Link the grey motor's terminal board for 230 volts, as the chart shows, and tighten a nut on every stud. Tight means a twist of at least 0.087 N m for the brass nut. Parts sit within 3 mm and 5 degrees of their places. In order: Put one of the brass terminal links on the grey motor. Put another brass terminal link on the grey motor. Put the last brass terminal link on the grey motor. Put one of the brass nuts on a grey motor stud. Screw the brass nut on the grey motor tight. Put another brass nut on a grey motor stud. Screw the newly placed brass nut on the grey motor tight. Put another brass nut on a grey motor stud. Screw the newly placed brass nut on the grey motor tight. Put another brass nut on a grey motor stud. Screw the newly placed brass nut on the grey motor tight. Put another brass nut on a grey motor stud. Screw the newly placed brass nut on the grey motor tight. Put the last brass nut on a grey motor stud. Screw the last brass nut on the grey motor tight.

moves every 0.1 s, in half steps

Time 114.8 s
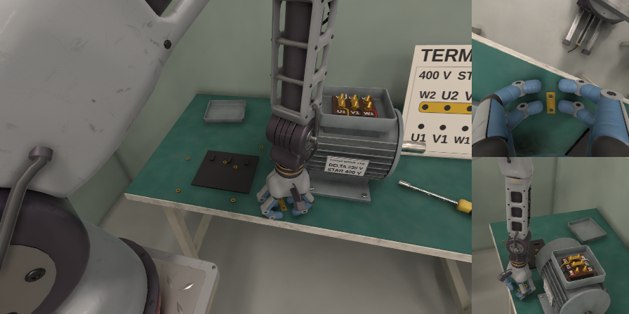C542 R521633343500600500402500483023t518480630i518519631m482519630r482480630e514476336

hold
hold
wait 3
R500502500
R500504500
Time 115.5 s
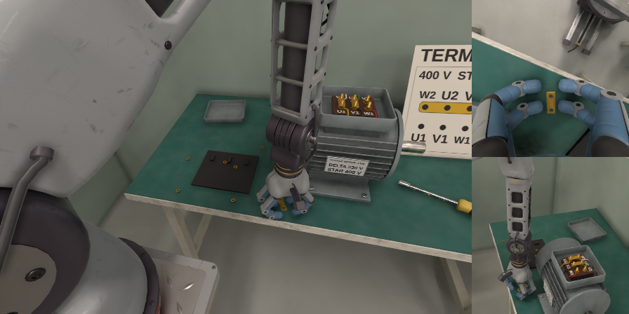C542 R521633344500600500402500483023t518480630i518519630m482519630r482480630e514477336

hold
R500504500
hold
R500502500
Rr500500501
hold
Rt500500501m500501501
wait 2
Rt500503500i500497500m500497500r500503500
Rt500505500i500495500m500495500r500505500
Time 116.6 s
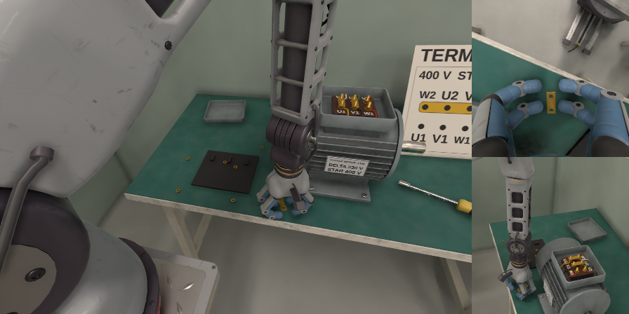C542 R521633344500600500402500483022t518481631i518519630m482519631r482481631e514477336

hold
Rt500503500i500495500m500495500r500505500
Rt500503500i500495500m500495500r500505500
Ri500495500m500495500r500505500
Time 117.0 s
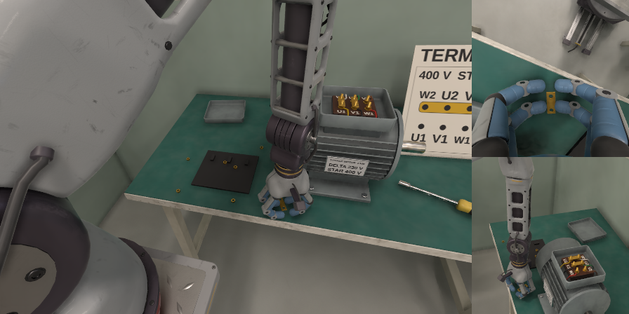C542 R521633344500600500402500483011t518486630i518513630m482513630r482487630e514477336

Rt500503500i500495500m500495500r500505500
Rt500503500i500495500m500500501r500500501
Rt500504500i500495500
Rt500504500i500495500m500500499r500500499
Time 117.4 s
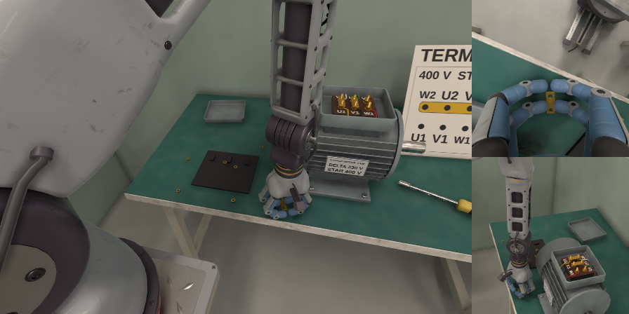C542 R521633344500600500402500483002t518490630i518508630m482512631r482488631e514477336

Rt500504500
Rt500504500
Rt500499500i500499500
R500502500t500501499i500496498m500496499r500504499
Rt500501498m500496498r500504498
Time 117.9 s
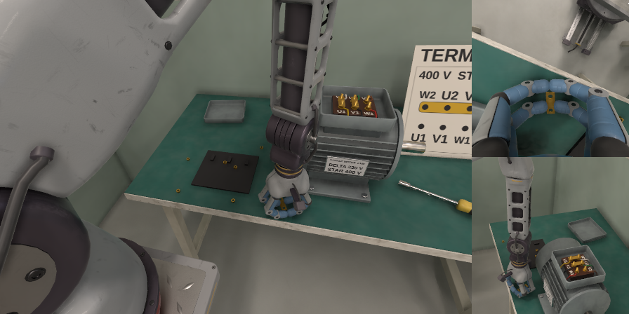C542 R521633344500600500402500483000t518492630i518505630m482512630r482488630e514477336

hold
Ri500496498
hold
R500500500
Rt500502499
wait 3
R500496500
R500490500
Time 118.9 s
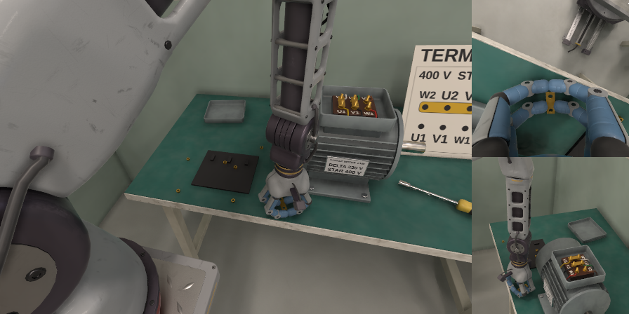C542 R521633344500600500402500483000t518492630i518505630m482512630r482488630e514476336

R500486500
R500484500
R500484500
R500482500
